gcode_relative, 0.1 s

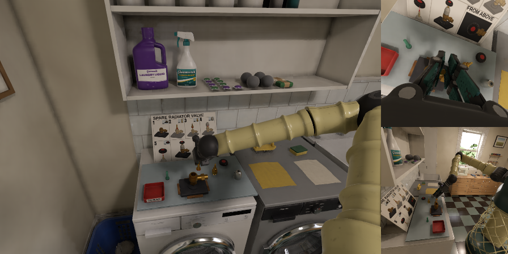R 697 -440 200, 61 -21 -76, -32 -95 1, 11. Camera 128 -47 760, 75 -46 -48, -52 -85 0

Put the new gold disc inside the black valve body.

G91 G1 X4.5 Y6.7 Z-6.0 A-0.3 B0.1 C0.4 S0.3
